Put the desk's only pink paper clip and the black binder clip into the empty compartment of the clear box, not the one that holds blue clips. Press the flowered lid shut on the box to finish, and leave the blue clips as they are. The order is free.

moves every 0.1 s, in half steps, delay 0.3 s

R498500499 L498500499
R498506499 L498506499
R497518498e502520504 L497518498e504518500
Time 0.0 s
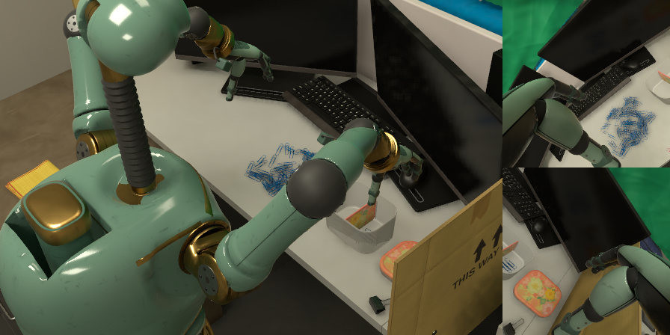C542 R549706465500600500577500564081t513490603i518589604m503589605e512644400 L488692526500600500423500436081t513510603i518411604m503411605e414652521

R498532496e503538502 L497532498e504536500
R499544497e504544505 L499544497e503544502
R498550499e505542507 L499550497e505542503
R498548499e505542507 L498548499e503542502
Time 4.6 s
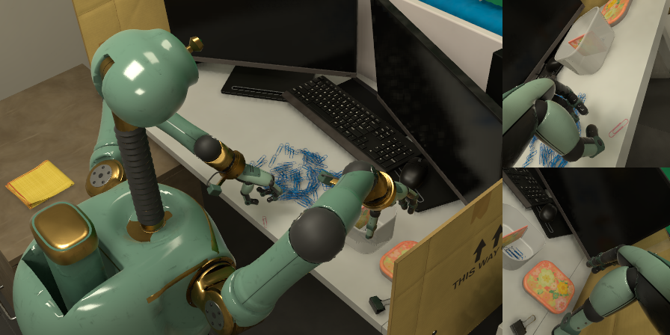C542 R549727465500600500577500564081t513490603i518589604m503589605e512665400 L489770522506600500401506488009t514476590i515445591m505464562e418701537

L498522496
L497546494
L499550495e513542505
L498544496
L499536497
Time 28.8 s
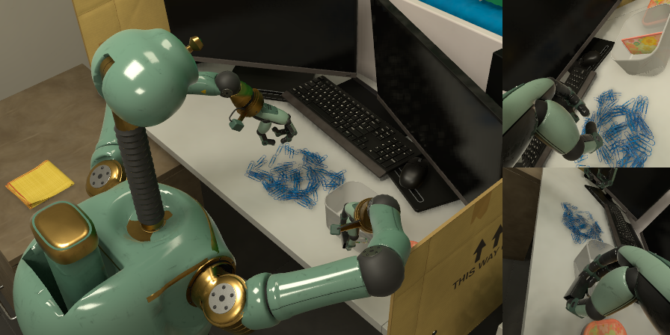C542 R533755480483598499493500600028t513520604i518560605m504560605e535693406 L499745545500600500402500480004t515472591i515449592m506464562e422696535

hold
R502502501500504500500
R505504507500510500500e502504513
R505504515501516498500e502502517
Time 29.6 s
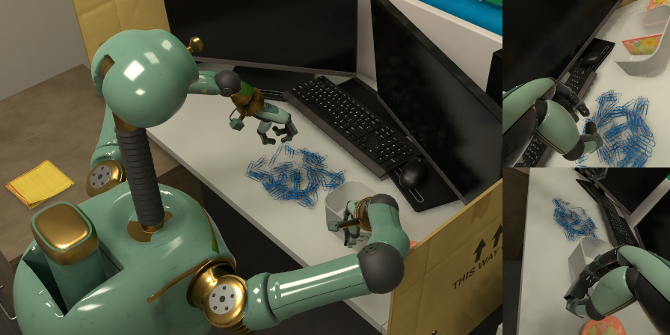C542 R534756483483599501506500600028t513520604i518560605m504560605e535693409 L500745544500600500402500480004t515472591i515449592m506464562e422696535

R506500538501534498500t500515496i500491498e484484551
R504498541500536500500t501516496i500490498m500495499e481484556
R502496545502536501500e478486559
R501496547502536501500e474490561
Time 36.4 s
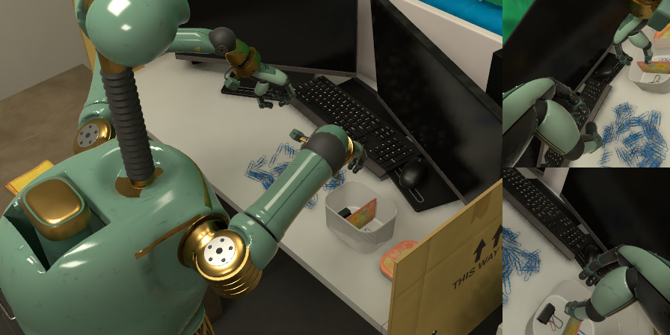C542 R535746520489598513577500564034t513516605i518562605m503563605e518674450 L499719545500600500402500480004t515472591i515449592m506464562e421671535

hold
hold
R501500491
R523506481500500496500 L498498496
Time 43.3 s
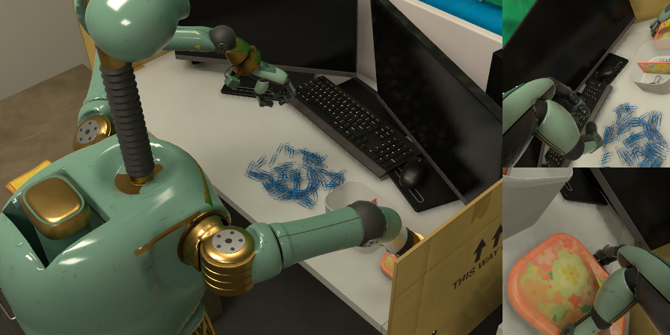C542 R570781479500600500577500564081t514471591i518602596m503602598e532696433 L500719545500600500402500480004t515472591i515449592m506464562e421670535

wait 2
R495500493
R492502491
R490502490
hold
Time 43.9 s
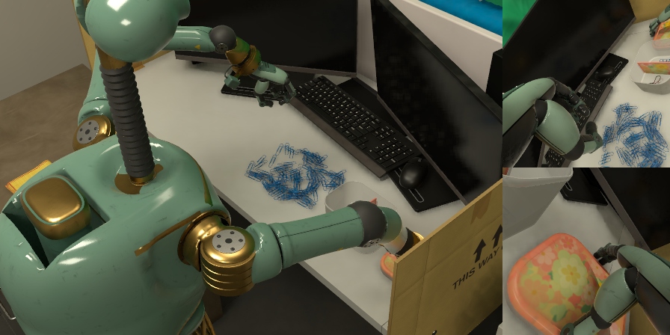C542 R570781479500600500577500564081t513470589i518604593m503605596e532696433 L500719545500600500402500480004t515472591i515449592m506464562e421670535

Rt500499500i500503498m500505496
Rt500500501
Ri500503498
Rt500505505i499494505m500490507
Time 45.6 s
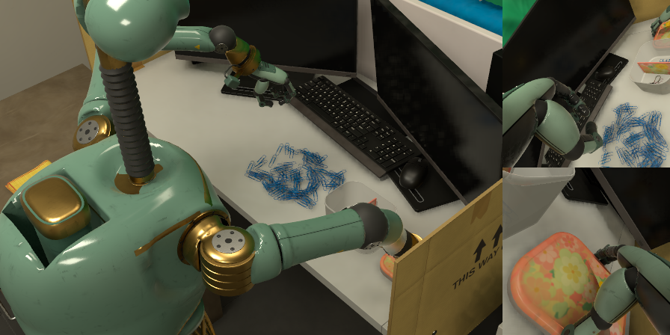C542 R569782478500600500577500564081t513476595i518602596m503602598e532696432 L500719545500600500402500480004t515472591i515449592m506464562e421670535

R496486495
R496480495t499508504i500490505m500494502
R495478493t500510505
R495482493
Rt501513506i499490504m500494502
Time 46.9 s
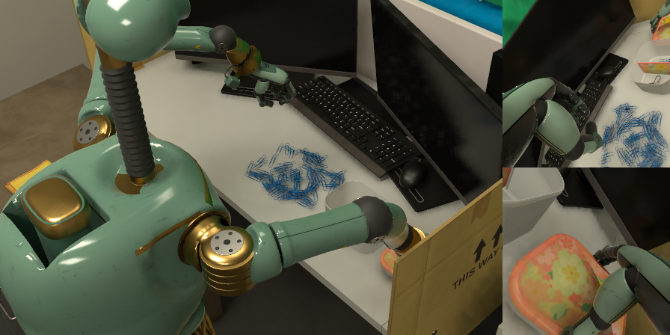C542 R569777478500600500577500564081t513477596i518600597m503600599e533691431 L500719545500600500402500480004t515472591i515449592m506464562e421670535

R495424497e490430513 L498500496
R483424509501500498500e484432516
R467434525505500496500e483448518
R449462544506500494500e485478522
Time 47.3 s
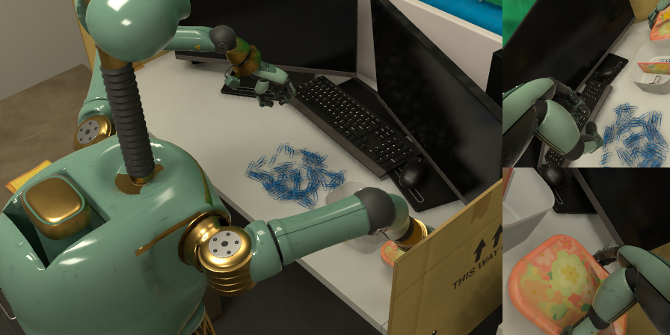C542 R569769478500600500577500564081t513476596i518600597m503600599e534684430 L500719545500600500402500480004t515472591i515449592m506464562e421670535

R437490561507498492500e487506534
R433502568508498493500e484520544
R433504568511498493500e477524547
R435504564509498492500e475526548
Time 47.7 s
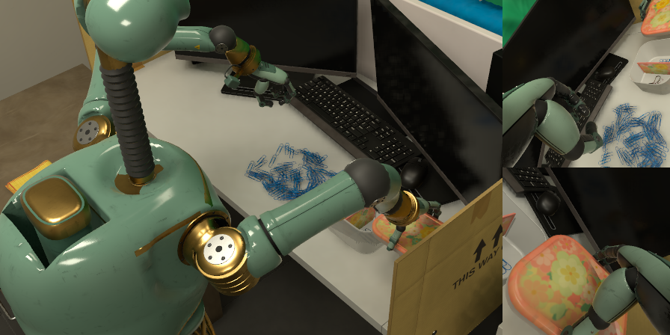C542 R563755484503600503577496564081t513476596i518600597m503600599e531672432 L500719545500600500402500480004t515472591i515449592m506464562e421670535

R437500561508498493500e472524548
R450500547507498495500e473520540
R463500532507498495500
R479498516
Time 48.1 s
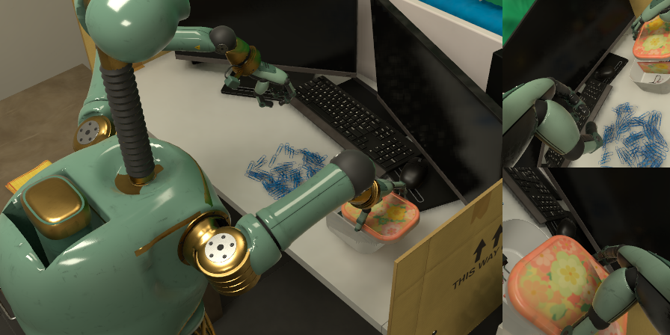C542 R549756500510599509575487564081t513476596i518600598m503600599e527676441 L500719545500600500402500480004t515472591i515449592m506464562e421670535

hold
hold
R500500496
hold
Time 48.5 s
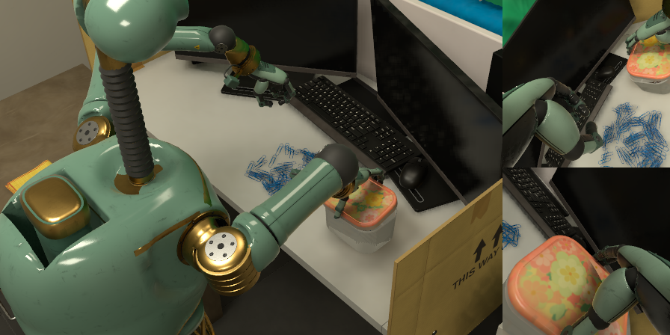C542 R541756509513598514574481564081t513477596i518600598m503600599e522678447 L499719545500600500402500480004t515472591i515449592m506464562e422670535

R498510499502502501500
R502520501503504502500
R503520502
R506514501
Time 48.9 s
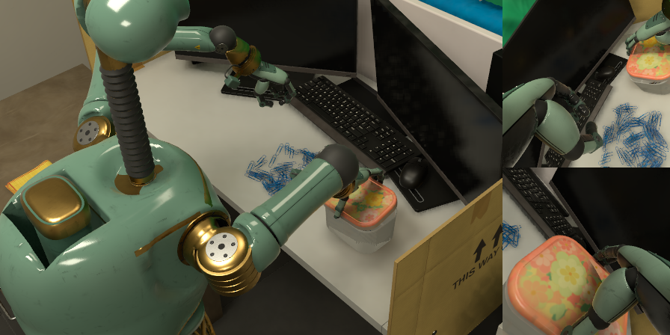C542 R541756509513598514574481565081t513477597i518600598m503600599e522678447 L500719545500600500402500480004t515472591i515449592m506464562e422670535

R506506501
R506504501498500503500
R504504500492500509500t500514505i500488504
R503506499490500513500
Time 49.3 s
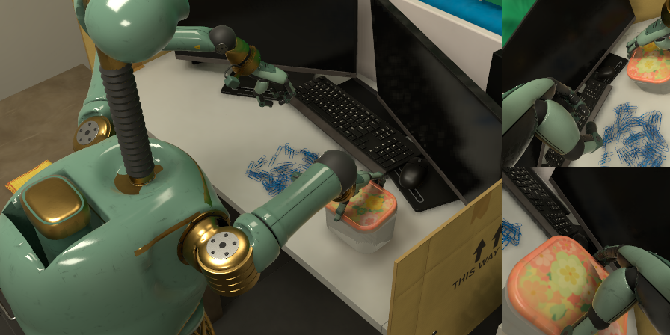C542 R542760510512598515575481563081t513477597i518600598m503600599e522683448 L500719545500600500402500480004t515472591i515449592m506464562e422670535

R501508498489500515500
R501508498489500515500
R499506497492500509500
R499508495497500505500
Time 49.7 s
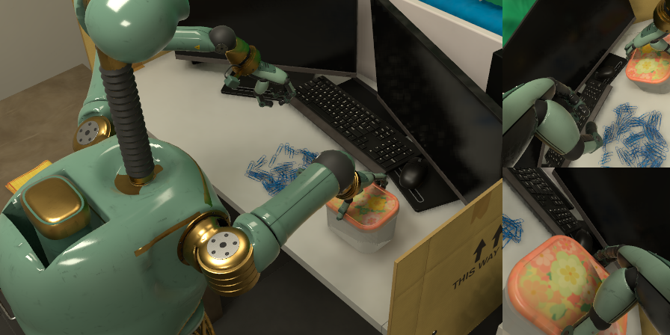C542 R543761511506599510576489564081t513477596i518600597m503600599e521683450 L500719545500600500402500480004t515472591i515449592m506464562e421670535

R497506494498500503500
hold
hold
R497504494
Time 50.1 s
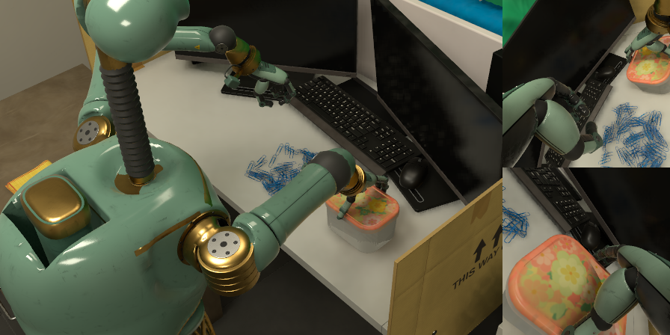C542 R543763512498600504577499564081t513477596i518600597m503600599e520685451 L500719545500600500402500480004t515472591i515449592m506464562e421670535

R497508494
R497512494
R499516495
R499520495
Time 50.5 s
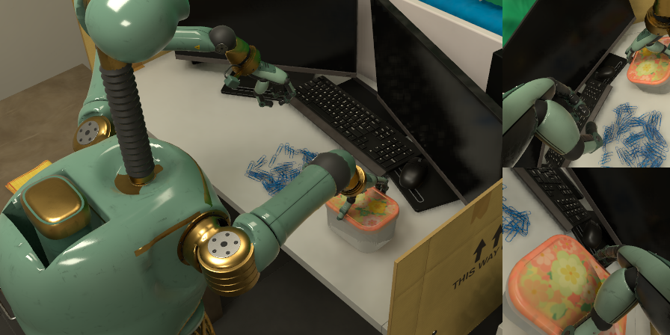C542 R543764512497600503577500564081t513477596i518600597m503600599e520686451 L500719545500600500402500480004t515472591i515449592m506464562e421670535

R499522495
R499522495t500517507i499488505
hold
R499514495
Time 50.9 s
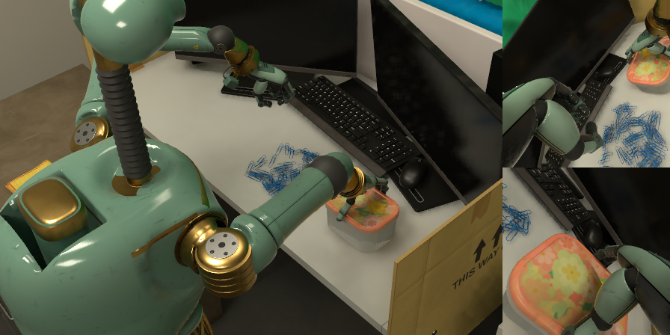C542 R543765511498600504577500564081t513477596i518601596m503601598e519687451 L499719544500600500402500480004t515472591i515449592m506464562e422670535

R499508495
R498502496
R498496496
R499492495
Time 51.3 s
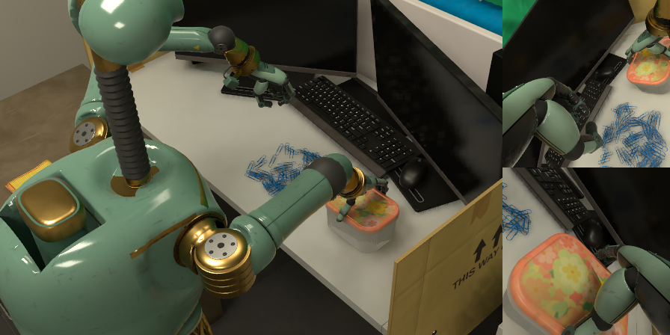C542 R543765511497600504577500564081t513477596i518601596m503601598e519688451 L499719544500600500402500480004t515472591i515449592m506464562e423671535

R497490494
R497486494
R497486494
hold
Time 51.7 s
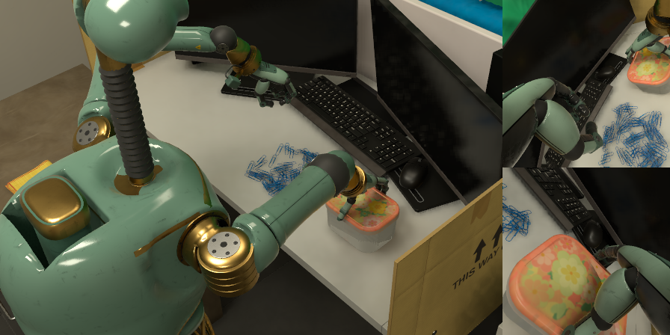C542 R543764512497600503577500564081t513478596i518601597m503601599e519686451 L500719545500600500402500480004t515472591i515449592m506464562e422670535

hold
hold
hold
R497498494
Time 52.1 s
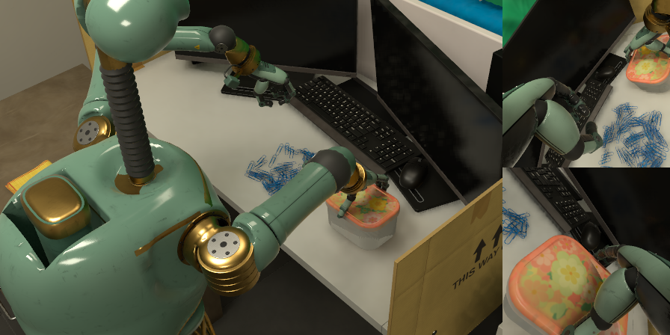C542 R543762512497600503577500564081t513478596i518601597m503601599e520684451 L499719545500600500402500480004t515472591i515449592m506464562e421670535

hold
R497500494
R497506494
R497510494
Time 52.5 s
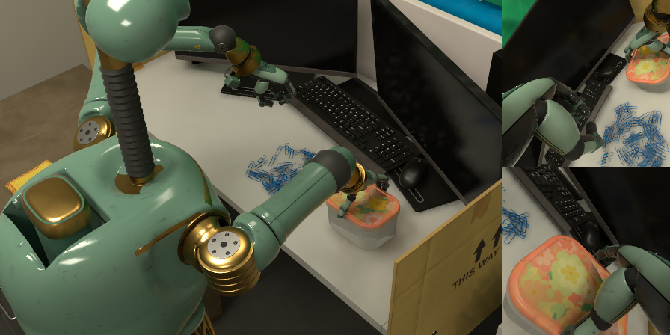C542 R543762512497600503577500564081t513478596i518601597m503601599e520684451 L500719545500600500402500480004t515472591i515449592m506464562e421670535

R497512494
R497508494
hold
R497502494
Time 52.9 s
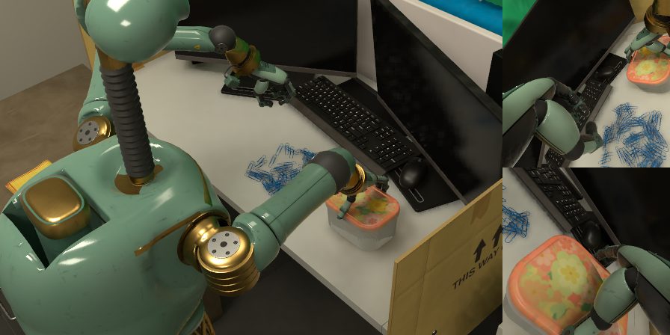C542 R543764512497600503577500564081t513478596i518601597m503601599e519686451 L500719545500600500402500480004t515472591i515449592m506464562e421670535

hold
R499502495
hold
hold
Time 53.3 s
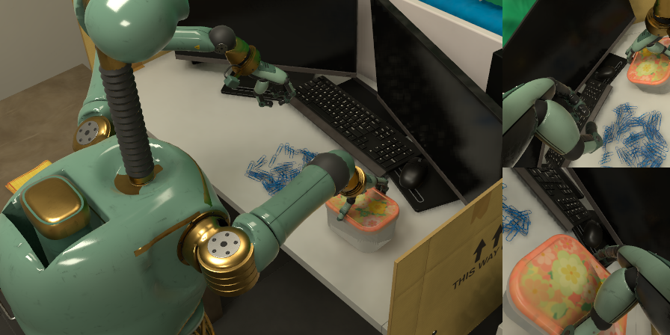C542 R543764512497600503577500564081t513478596i518601597m503601599e519686451 L499719545500600500402500480004t515472591i515449592m506464562e421670535

Rt500508504i500494503m500496501
Rt499500500i500500501m500500501
Rt500498499i500502499m500502499
Rt500497498i500502498m500503498
Rt500496497i500503497m500503497
Rt500493493i500506494m500508493
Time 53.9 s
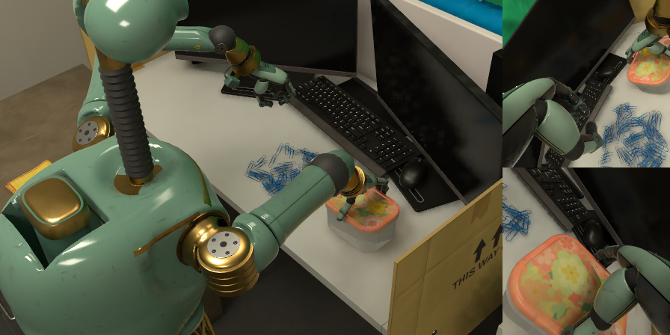C542 R543764512497600503577500564081t513477596i518602596m503601599e519686451 L500719545500600500402500480004t515472591i515449592m506464562e422670535

Rt500494493i500506495
Rt500496496
hold
hold
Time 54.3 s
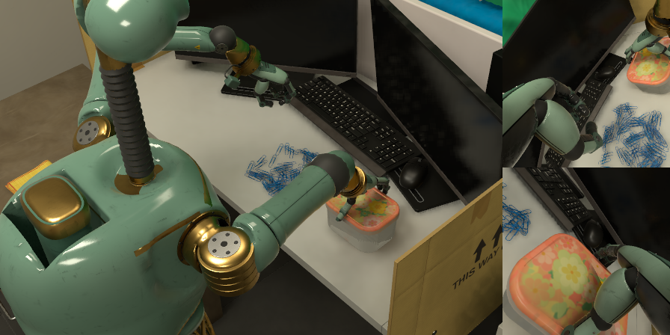C542 R543765512497600503577500564081t513472593i518606593m503606595e519686451 L500719545500600500402500480004t515472591i515449592m506464562e422670535

R497492494
R497482494m501500500
R497466494
R496452491
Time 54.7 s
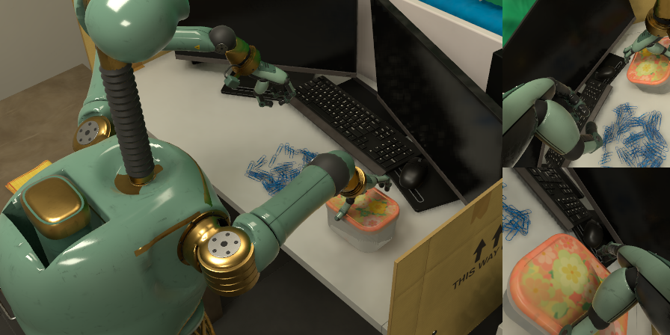C542 R543765512497600503577500564081t513468589i518610590m503611591e519686451 L500719545500600500402500480004t515472591i515449592m506464562e421670535

R495440481
R490434462
R489440447e515438462
R486452444e517450459
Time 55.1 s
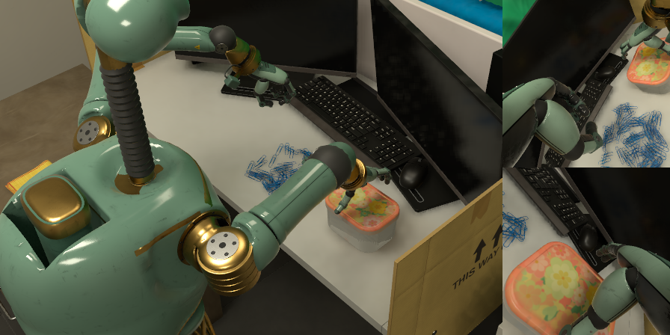C542 R543758511497600503577500564081t513468589i518610590m504611591e520680450 L500719545500600500402500480004t515472591i515449592m506464562e421670535

R488464449
R491474460
R494484474
hold
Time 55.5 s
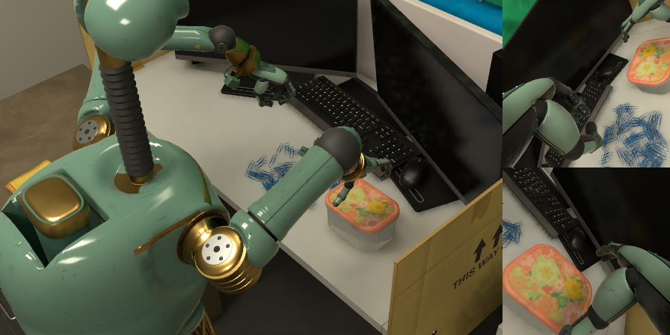C542 R541744501498600504577499564081t513468589i518610590m504611591e523663440 L500719545500600500402500480004t515472591i515449592m506464562e422670535

hold
hold
hold
hold
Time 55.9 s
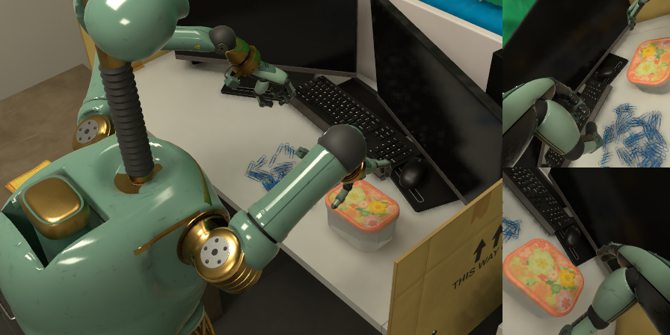C542 R540741497497600503577500564081t513468589i518610590m504611591e523661438 L500719545500600500402500480004t515472591i515449592m506464562e422670535

hold
R500500496
hold
hold
hold
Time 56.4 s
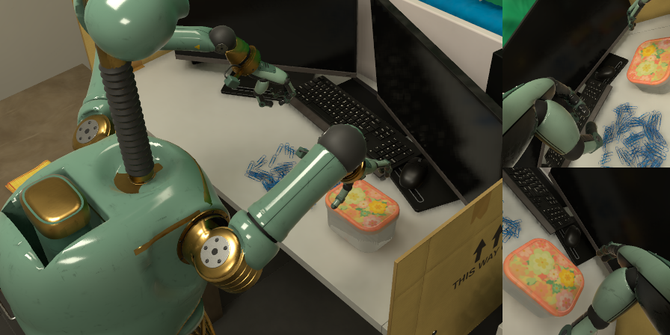C542 R540741497497600503577500564081t513468589i518610590m504611591e523661438 L500719545500600500402500480004t515472591i515449592m506464562e422670535

hold
hold
hold
hold
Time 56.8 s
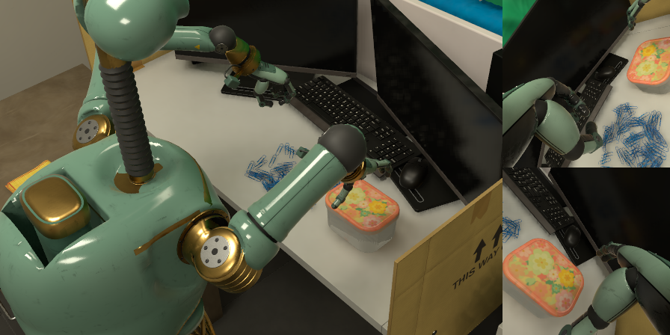C542 R540741497497600503577500564081t513468589i518610590m504611591e523661438 L500719545500600500402500480004t515472591i515449592m506464562e422670535

hold
hold
hold
